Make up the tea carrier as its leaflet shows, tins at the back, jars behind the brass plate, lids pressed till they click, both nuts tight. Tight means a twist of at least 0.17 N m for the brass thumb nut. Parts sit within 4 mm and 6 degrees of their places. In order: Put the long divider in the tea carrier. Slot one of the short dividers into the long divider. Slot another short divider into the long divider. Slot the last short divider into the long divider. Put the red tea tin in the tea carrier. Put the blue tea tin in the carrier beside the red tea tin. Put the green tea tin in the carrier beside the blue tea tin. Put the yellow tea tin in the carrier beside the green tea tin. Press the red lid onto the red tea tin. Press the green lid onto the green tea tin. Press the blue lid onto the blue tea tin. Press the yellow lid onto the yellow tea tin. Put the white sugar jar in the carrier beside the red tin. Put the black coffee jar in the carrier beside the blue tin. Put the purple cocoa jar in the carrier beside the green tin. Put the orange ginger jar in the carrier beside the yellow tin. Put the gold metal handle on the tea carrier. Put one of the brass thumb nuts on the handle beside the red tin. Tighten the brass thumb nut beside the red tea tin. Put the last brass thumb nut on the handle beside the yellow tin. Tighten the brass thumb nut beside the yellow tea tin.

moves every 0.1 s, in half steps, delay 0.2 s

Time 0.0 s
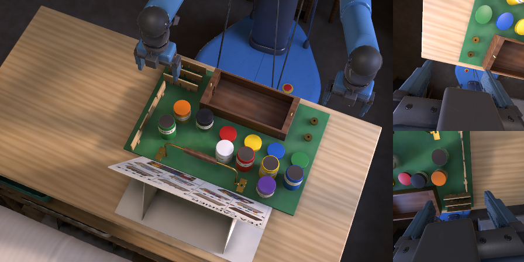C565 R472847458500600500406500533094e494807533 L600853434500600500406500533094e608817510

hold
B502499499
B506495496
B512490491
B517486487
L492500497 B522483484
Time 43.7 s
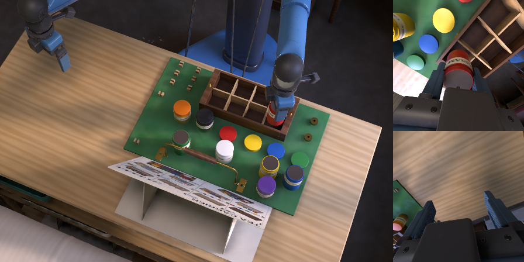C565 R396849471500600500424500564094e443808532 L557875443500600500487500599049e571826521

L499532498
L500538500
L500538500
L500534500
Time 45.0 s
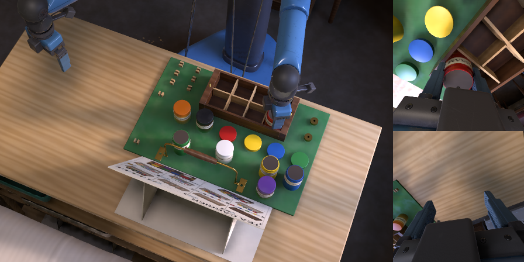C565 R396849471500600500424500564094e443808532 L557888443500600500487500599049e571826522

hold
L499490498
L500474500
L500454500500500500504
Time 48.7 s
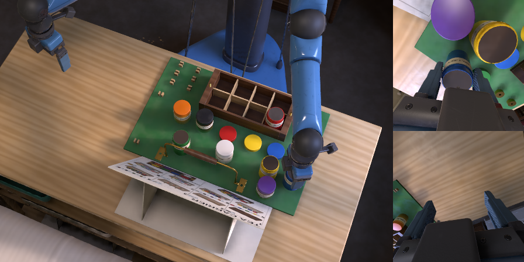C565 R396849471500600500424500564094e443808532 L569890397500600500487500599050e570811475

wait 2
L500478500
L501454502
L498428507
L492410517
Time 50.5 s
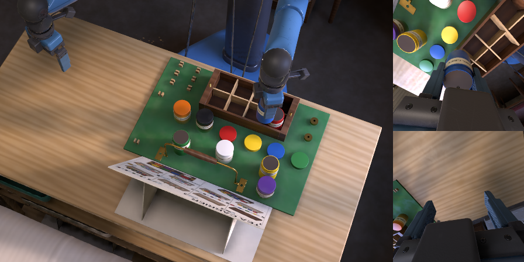C565 R396849471500600500424500564094e443808532 L547862441500600499487501599049e569825515

L495552512
L499542502
L500522500
hold
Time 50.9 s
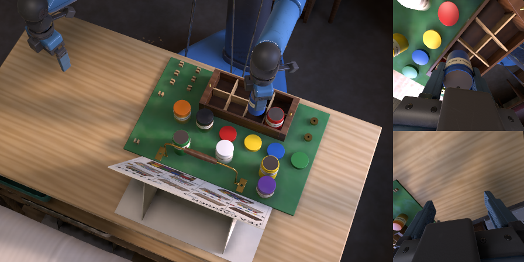C565 R396849471500600500424500564094e443808532 L543872449500600500487500599049e571826523

hold
hold
hold
L500500500
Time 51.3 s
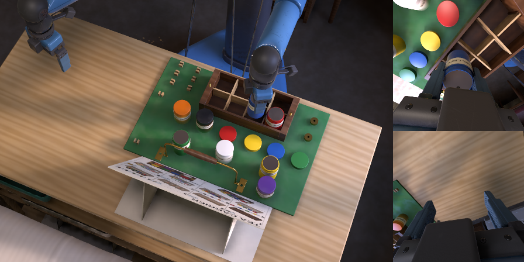C565 R396849471500600500424500564094e443808532 L543875449500600500487500599049e571826523

L500504500
L500510500
L500518500
L500528500
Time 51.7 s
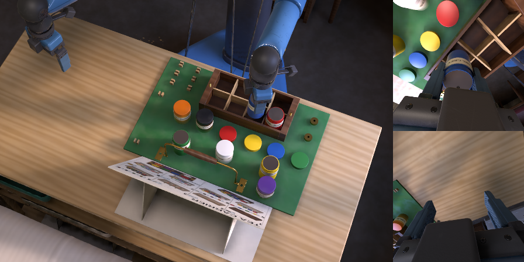C565 R396849471500600500424500564094e443808532 L543876449500600500487500599049e571826523

L500536500
L500540500
L500536500
L500530500
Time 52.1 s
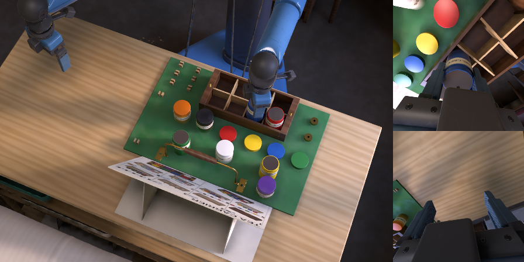C565 R396849471500600500424500564094e443808532 L543883449500600500487500599049e571826523

L500520500
hold
hold
hold
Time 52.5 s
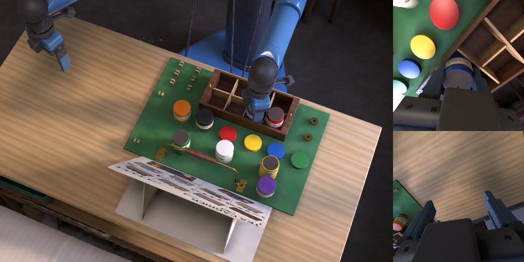C565 R396849471500600500424500564094e443808532 L543888449500600500487500599049e571826523

L500500500500500500514
L500500500500500500511
hold
hold
L500496500
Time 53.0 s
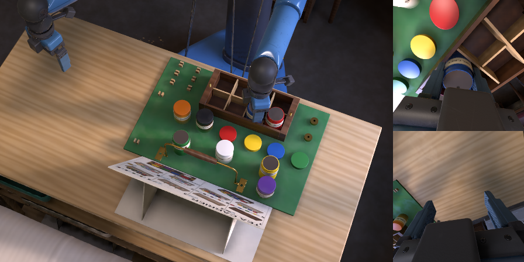C565 R396849471500600500424500564094e443808532 L543888449500600500487500599057e571826523

L500480500
L500460500500498500500
L493444498500496500500
L479440493500490500504
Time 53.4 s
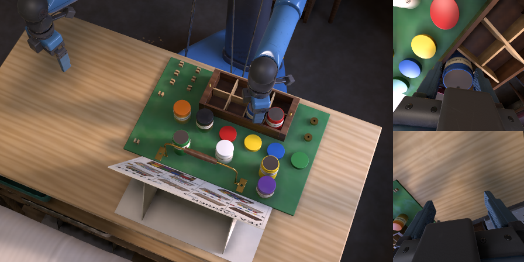C565 R396849471500600500424500564094e443808532 L542886449500600500487500599060e571826523

L455460481500478500500
L431484469502468499500
L413496462502460499500
L403498458500456500500
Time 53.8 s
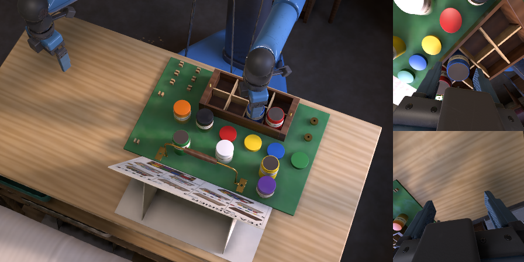C565 R396849471500600500424500564094e443808532 L537875447500600499478501598064e569826520

L401498459500454500500
L401498459500454500500
L401500459499454502500
L404500460499454502500
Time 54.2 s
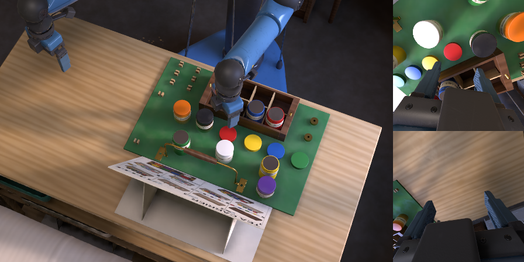C565 R396849471500600500424500564094e443808532 L517875438501600500447500585064e559823505

L411502462501456502500
L420504466500462500500
L443508474498474501500
L467512484499484502500
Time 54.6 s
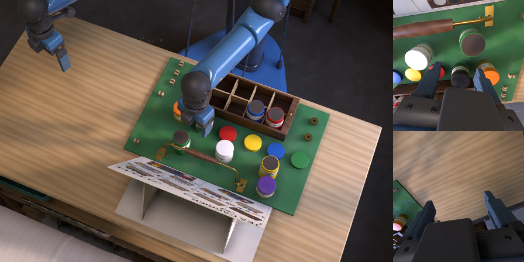C565 R396849471500600500424500564094e443808532 L495875429500600501421500562064e545815491

L486508494
hold
hold
L502500501500500500500
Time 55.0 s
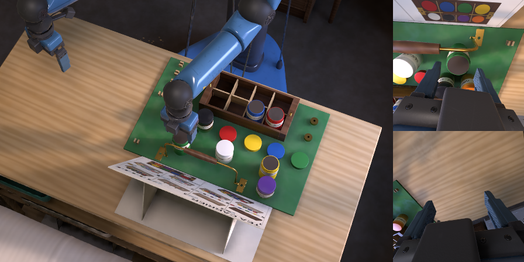C565 R395849471500600500424500564094e443808532 L486878425500600500413500550064e538810485

L500502500
L499514498
L499528498
L502542501
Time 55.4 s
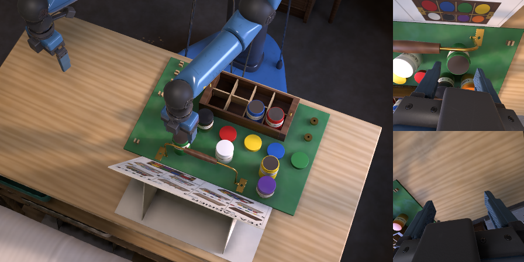C565 R396849471500600500424500564094e443808532 L487878425500600500413500550064e538810485

L502548501
L500540500
L500528500
L500514500
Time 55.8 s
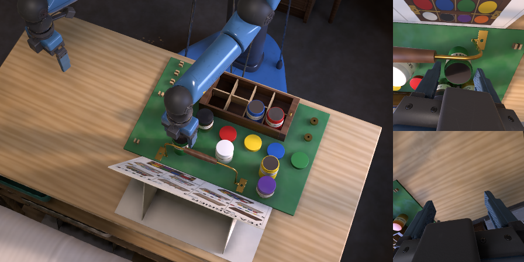C565 R396849471500600500424500564094e443808532 L487886425500600500413500550064e537808484

hold
hold
L501500502500500500474
hold
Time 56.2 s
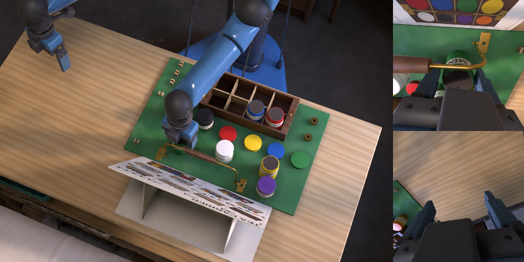C565 R396849471500600500424500564094e443808532 L487890424500600500413500550064e536807482

hold
hold
hold
hold
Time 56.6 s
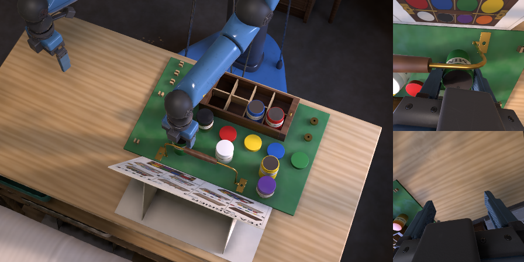C565 R396849471500600500424500564094e443808532 L487890425500600500413500550050e536807482

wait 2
L500482500
L502460499
L508440506500502500500
L516426512500508500500
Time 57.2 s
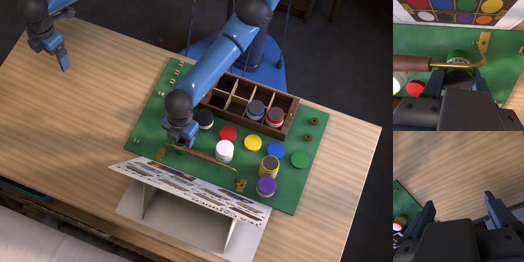C565 R396849471500600500424500564094e443808532 L487889424500600500413500550049e536808483

L534432524500518500500
L549444536500526500500
L565468546502534499500
L575486554501540498500
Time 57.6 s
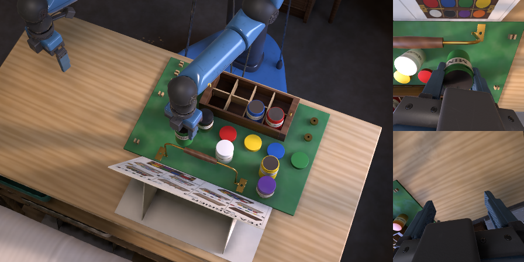C565 R395849471500600500424500564094e443808532 L490874427500600500417500556049e542813489

L580496557501542498500
L580500557500542500500
L580504557500542500500
L578506557501542498500
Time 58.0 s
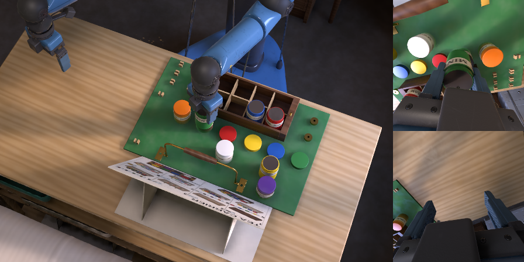C565 R396849471500600500424500564094e443808532 L506870439500600500437500577049e554821502

L570510551501538498500
L557514542500532500500
L539520527500520500500
L521522515501510498500
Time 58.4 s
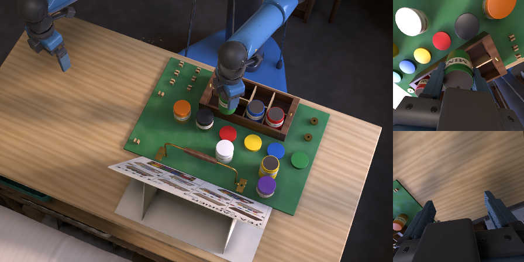C565 R396849471500600500424500564094e443808532 L523871451500600500464500593049e566825517

hold
L500504500500502500500
hold
hold
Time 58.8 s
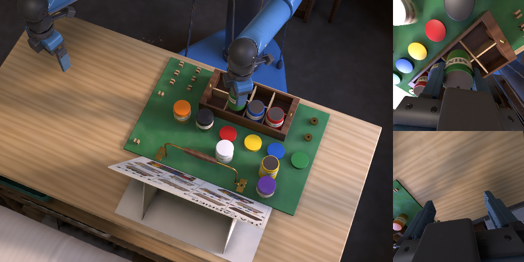C565 R396849471500600500424500564094e443808532 L528875455501600501474500596049e570826522

L502506501
L502514501
L502524499
L500530500
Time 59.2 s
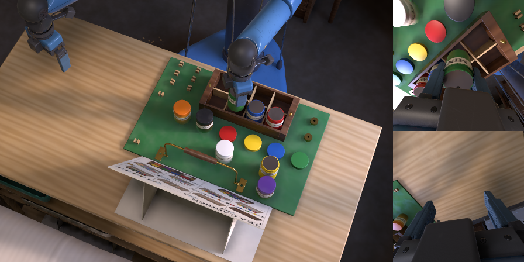C565 R396849471500600500424500564094e443808532 L528876455500600500474500597049e570826522

L500538500
L500540500
L500534500498500501500
L500524500
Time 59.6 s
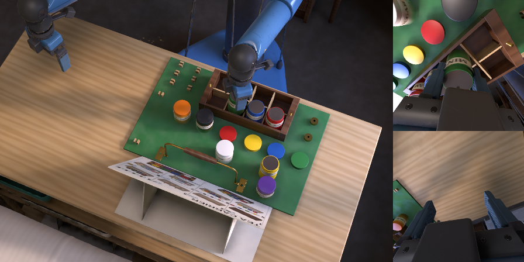C565 R396849471500600500424500564094e443808532 L529883455501600501474499597049e570826523

L501512502
hold
hold
L500500500500500500515
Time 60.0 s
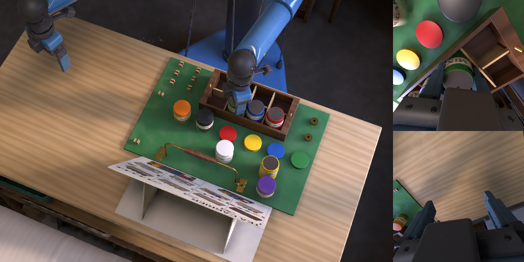C565 R396849471500600500424500564094e443808532 L529888455500600500474500597049e571826523

L500500500500500500511
hold
hold
L500496500
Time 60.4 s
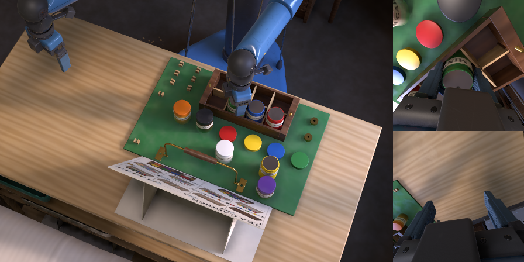C565 R396849471500600500424500564094e443808532 L529888455500600500474500597063e571826523

L500480500
L500458500
L502436499
L504426493502496499504
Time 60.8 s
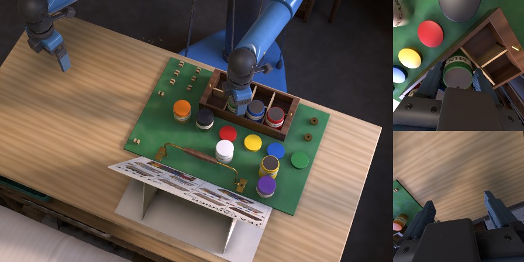C565 R396849471500600500424500564094e443808532 L529885455500600500474500597060e571826523

L513444472502490499500
L523466448500484500500
L533486424500478500500
L539496408500474500500
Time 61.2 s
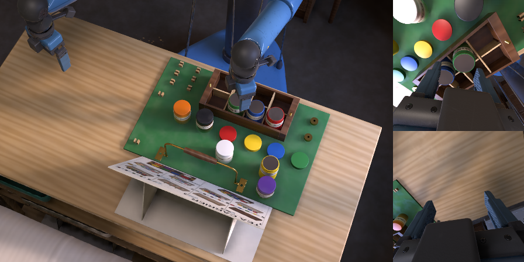C565 R396849471500600500424500564094e443808532 L531872450500600500469500595064e569826520

L542500403500472500500
L542500403499472498500
L542500403498470499500
L542502403498470501500
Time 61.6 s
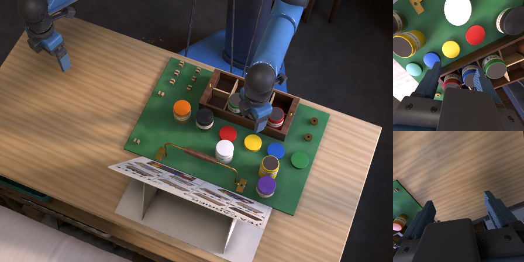C565 R396849471500600500424500564094e443808532 L539871430500600501451499587064e565824507

L539510410500474500500
L534518420500478500500
L523524448498484499500
L511526474498492499500
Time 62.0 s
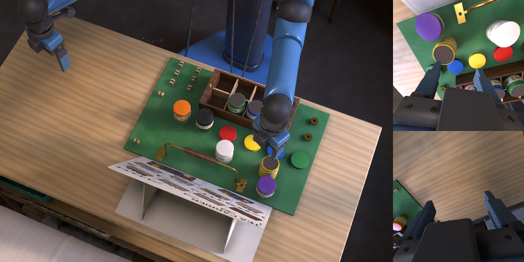C565 R396849471500600500424500564094e443808532 L548873410500600501433499575064e564819490

L504516491
hold
hold
hold
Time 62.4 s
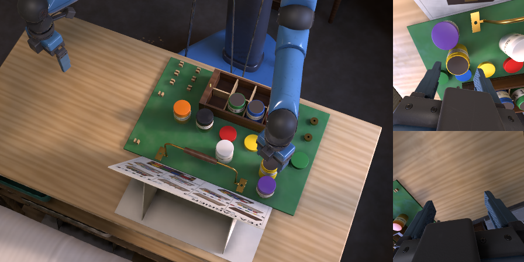C565 R396849471500600500424500564094e443808532 L551877404500600500429500571064e564816483

L502516499
L502532499
L502542499
L501548502
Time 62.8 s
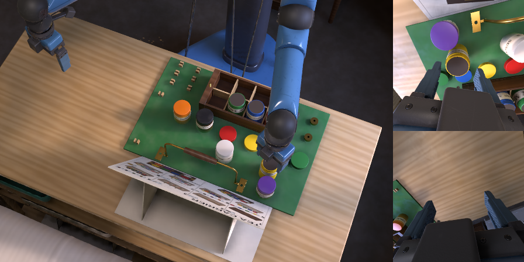C565 R396849471500600500424500564094e443808532 L551880404500600500429500571064e564816483

L501542502
L500528500
L500514500
hold
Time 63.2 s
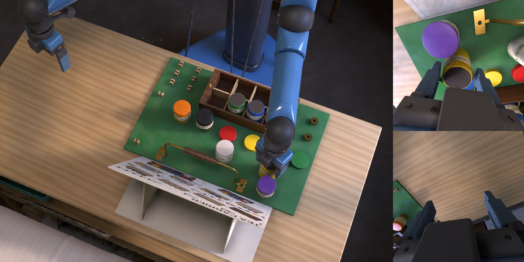C565 R396849471500600500424500564094e443808532 L551889404500600500430500571064e564815482

hold
L500498500498498501475
hold
L500500500500500500500
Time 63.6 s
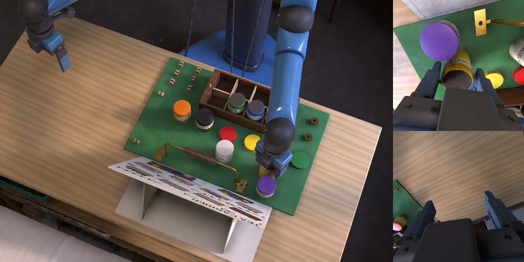C565 R396849471500600500424500564094e443808532 L551890404500600500429500571064e564815482

hold
hold
hold
hold
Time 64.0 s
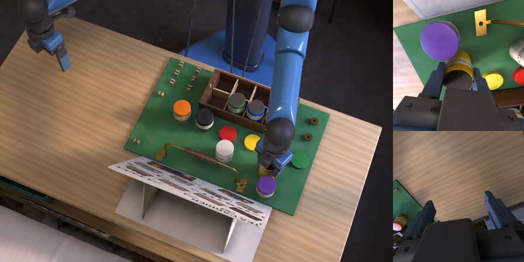C565 R396849471500600500424500564094e443808532 L551890404500600500429500570049e564815482

hold
L500478500
L501454502
L498430507500502500500
L492414515500504500500
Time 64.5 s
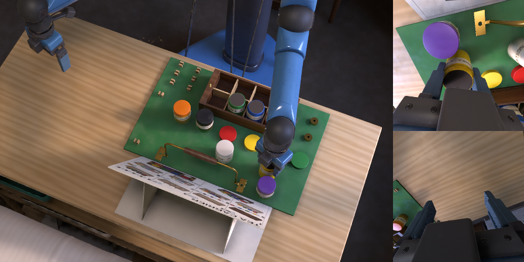C565 R396849471500600500424500564094e443808532 L551887404500600499429501570049e564815482

L479412531502508499500
L468420550502514499500
L457444568502518499500
L446468583502520499500
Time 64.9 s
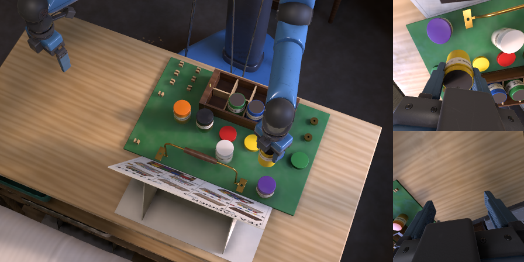C565 R396849471500600500424500564094e443808532 L548869409500600499433501574049e564817487

L444484588501522502500
L442494591501524502500
L442500591502524499500
L442502589502524499500
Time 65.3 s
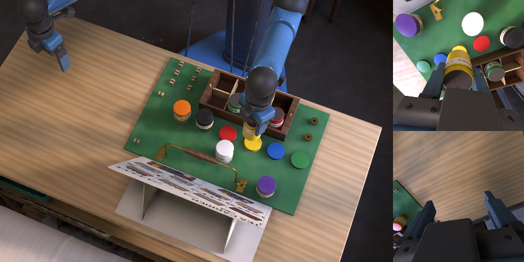C565 R396849471500600500424500564094e443808532 L536862427500600499445501584049e563822499

L442502589500524500500
L444502588501524502500
L448504583502522501500
L454512573502518499500
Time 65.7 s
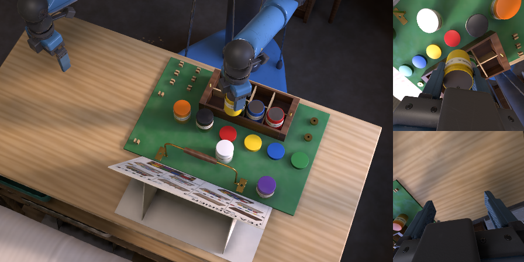C565 R396849471500600500424500564094e443808532 L523862447500600499462501592049e564825512

L468534548500512500500
L482554526501508502500
L494552510
L499540502
